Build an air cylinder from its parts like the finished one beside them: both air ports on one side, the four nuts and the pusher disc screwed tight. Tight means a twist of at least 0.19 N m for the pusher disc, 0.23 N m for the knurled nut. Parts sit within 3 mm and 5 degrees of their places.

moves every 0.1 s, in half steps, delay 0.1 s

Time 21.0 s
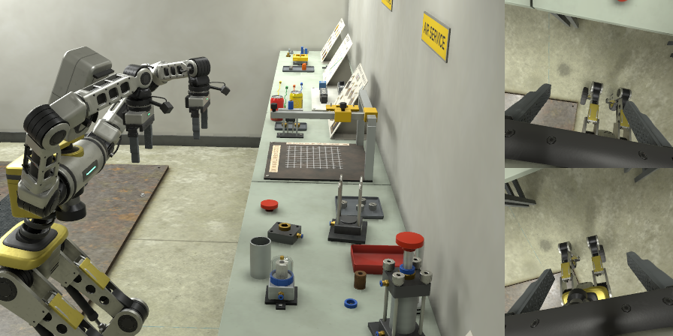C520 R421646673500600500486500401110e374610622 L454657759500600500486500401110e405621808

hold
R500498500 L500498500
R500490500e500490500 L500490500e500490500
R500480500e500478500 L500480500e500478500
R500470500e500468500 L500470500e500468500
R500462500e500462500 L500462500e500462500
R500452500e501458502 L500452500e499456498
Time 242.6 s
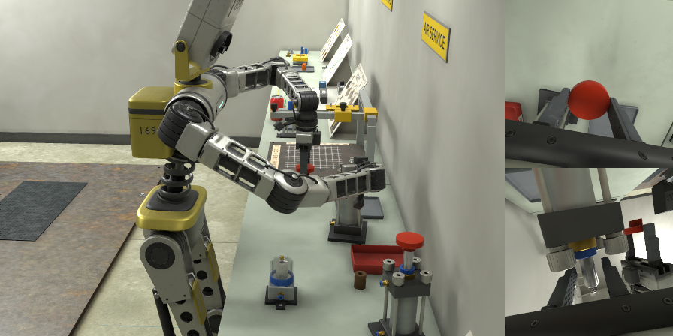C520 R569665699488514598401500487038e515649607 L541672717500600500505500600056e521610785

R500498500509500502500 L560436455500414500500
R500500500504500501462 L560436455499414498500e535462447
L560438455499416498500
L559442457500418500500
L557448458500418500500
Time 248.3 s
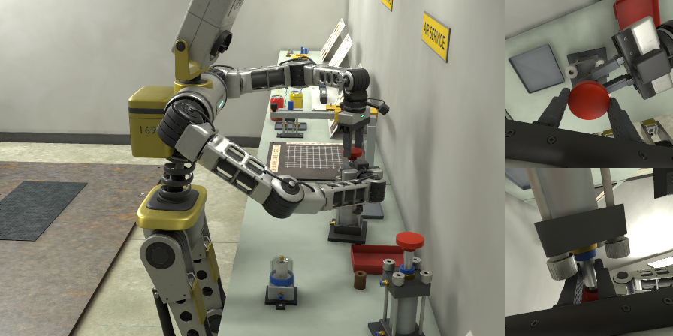C520 R569665699488507599401500487019e515650608 L569654696500600499441500420056e536607760

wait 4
L500502500500456500510
L500504500500410500509
L500504500502392501500
L500500500501392502500
L500498500500390500500
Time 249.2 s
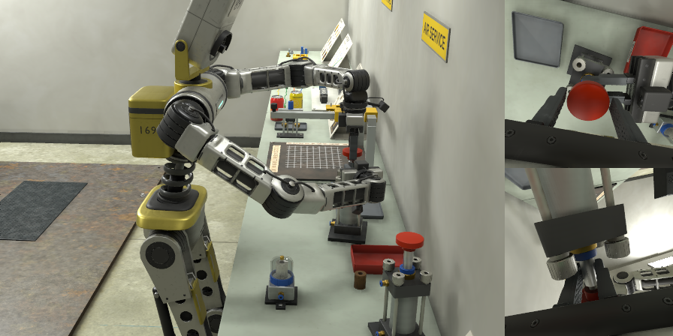C520 R569665699487507599401500487019e515650608 L569654696500600500509500400065e536608759

L500498500499390498500
L500500500500392500500
L501500502500392500500
L500500500500390500500
L500500500500390500500e499492502
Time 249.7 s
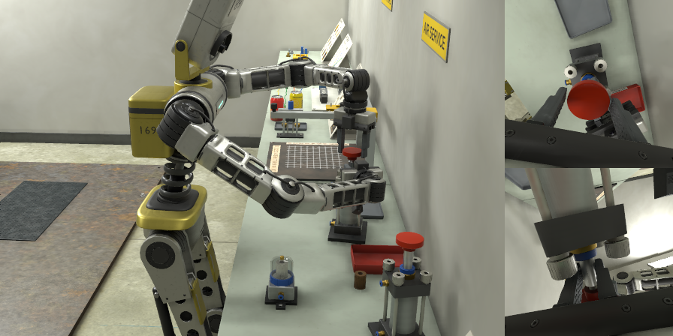C520 R569665699487507599401500487019e515650608 L569654696500600500590500456065e536607759

L500500500500390500500
L501498502500390500500
L498500501500392500500
L500500500500392500500
L500500500500390500500
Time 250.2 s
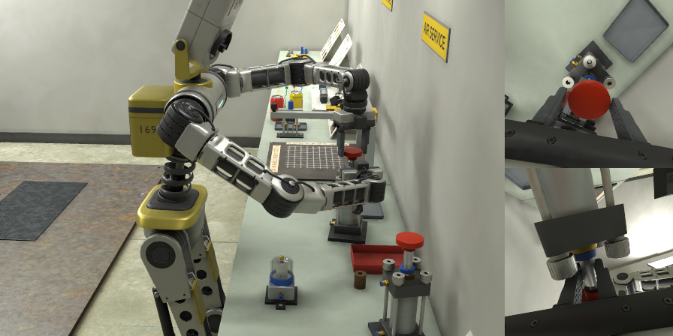C520 R569665699487507599401500487019e515650608 L569654696500600500584500554065e536606759

L500500500500390500500
L500500500500392500500
L500500500500392500500e498488501
L500500500500390500500
L501498502500390500500
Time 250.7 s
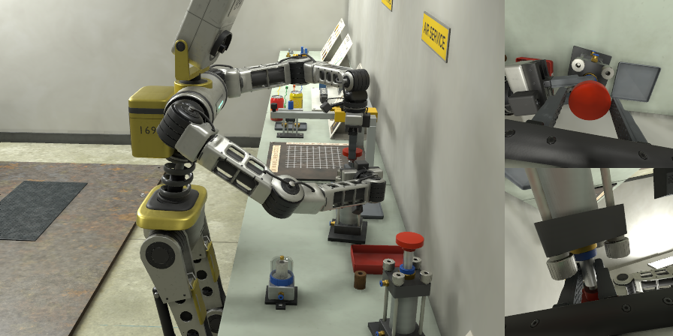C520 R569665699488507599401500487019e515651608 L569654696500600500497500600065e535604759

L501498502500390500500
L500498500500390500500
L499500498500392500500
L500500500500392500500
L500500500500390500500
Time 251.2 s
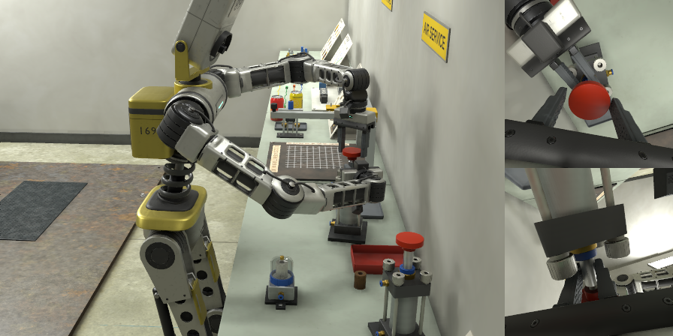C520 R569665699487507599401500487019e515651608 L569654696500600500413500550065e535604759

L500500500500398500500
L500500500500436500500
L500500500500484500460
L500500500500544500460
L500500500500590500460
